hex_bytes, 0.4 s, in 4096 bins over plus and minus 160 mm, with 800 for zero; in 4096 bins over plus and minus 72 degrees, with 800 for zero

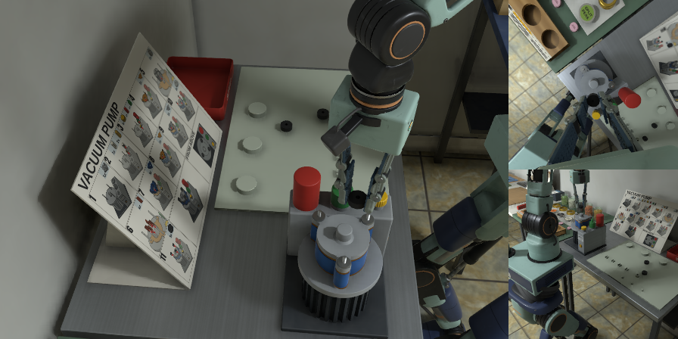R 137 608 522, 0 100 1, -90 0 44, 26. Base. Camera 873, -2 73 69, 100 2 0

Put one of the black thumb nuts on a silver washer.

AD979E8CB7FB800818FFC800800800
